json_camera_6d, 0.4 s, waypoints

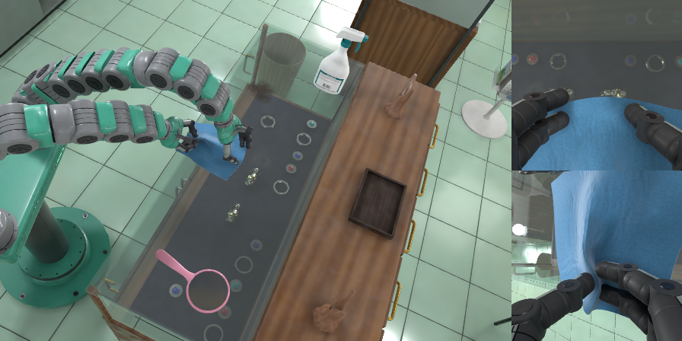R -196 -102 1322, 44 8 90, -32 94 7, 0, tips 0 -9 144, 12 7 145, -12 8 145. L -50 -57 1331, 27 58 77, -42 79 -45, 50, tips 0 34 145, 12 -33 146, -12 -33 146. Camera 1134, 16 -51 -85
{"right": {"position": [-0.196, -0.102, 1.322], "rotation": [0.840, 0.323, -0.436, -0.324, 0.943, 0.074], "gripper": 0.000, "thumb": [0.000, -0.009, 0.144], "index": [0.012, 0.007, 0.145], "middle": [-0.012, 0.008, 0.145]}, "left": {"position": [-0.050, -0.057, 1.331], "rotation": [0.865, 0.201, -0.460, -0.422, 0.787, -0.450], "gripper": 0.050, "thumb": [0.000, 0.034, 0.145], "index": [0.012, -0.033, 0.146], "middle": [-0.012, -0.033, 0.146]}}

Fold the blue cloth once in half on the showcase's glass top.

{"right": {"position": [-0.196, -0.102, 1.322], "rotation": [0.840, 0.323, -0.436, -0.324, 0.943, 0.074], "gripper": 0.000, "thumb": [0.000, 0.002, 0.139], "index": [0.012, -0.001, 0.142], "middle": [-0.012, 0.000, 0.142]}, "left": {"position": [-0.052, -0.052, 1.339], "rotation": [0.868, 0.196, -0.456, -0.416, 0.790, -0.451], "gripper": 0.050, "thumb": [0.000, 0.034, 0.145], "index": [0.012, -0.033, 0.146], "middle": [-0.012, -0.033, 0.146]}}
